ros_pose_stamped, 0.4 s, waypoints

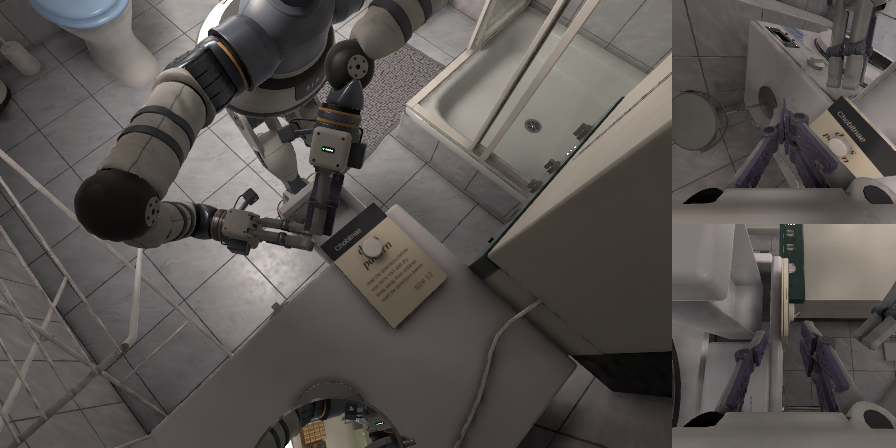R 334 -263 4, 84 55 0, 0 0 100, 43. L 373 -249 138, 39 -68 -61, -30 53 -79, 0. Camera 539 -371 669, -26 25 -93, 71 70 -1
right_pose: {position: {x: 0.3344, y: -0.2633, z: 0.0044}, orientation: {x: 0.336, y: 0.622, z: 0.622, w: 0.336}}
right_gripper: {position: 0.0430}
left_pose: {position: {x: 0.3730, y: -0.2493, z: 0.1381}, orientation: {x: -0.230, y: 0.869, z: -0.424, w: 0.113}}
left_gripper: {position: 0.0000}

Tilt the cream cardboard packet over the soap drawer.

right_pose: {position: {x: 0.3778, y: -0.2358, z: 0.0046}, orientation: {x: 0.336, y: 0.622, z: 0.622, w: 0.336}}
right_gripper: {position: 0.0320}
left_pose: {position: {x: 0.3730, y: -0.2501, z: 0.1380}, orientation: {x: -0.230, y: 0.869, z: -0.424, w: 0.113}}
